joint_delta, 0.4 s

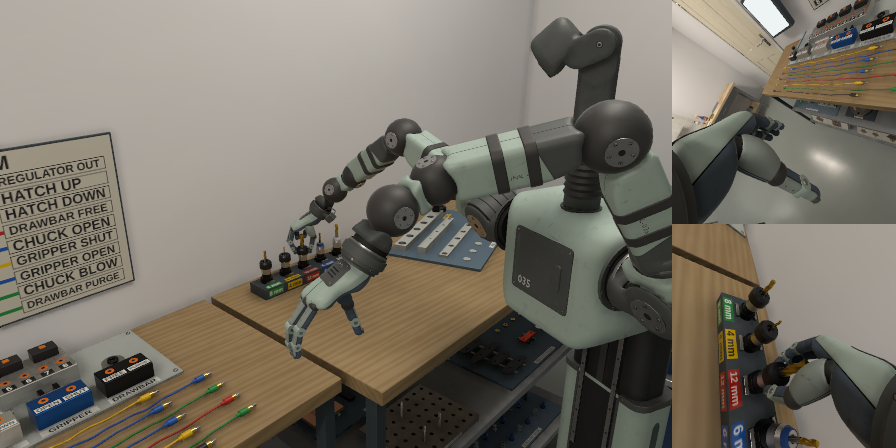R joints 152 55 -57 73 -26 -16 -28, 349 -714 946, 1 1 -100, 88 -48 0, 26, tips 11 20 104, 20 59 105, 4 57 105, -8 34 51. L joints 153 1 31 91 32 -25 0, 570 71 1155, 0 0 -100, -100 0 0, 81, tips 13 10 103, 18 -89 104, 3 -89 105, -11 -90 102. Torso joints 742. Base. Camera 804 720 1579, -34 -87 -35, -93 37 -3

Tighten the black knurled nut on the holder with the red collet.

R405391687585944580957487t504504499i499497499m500497499r500501497 L499500501502500502501500 T501 B500500500
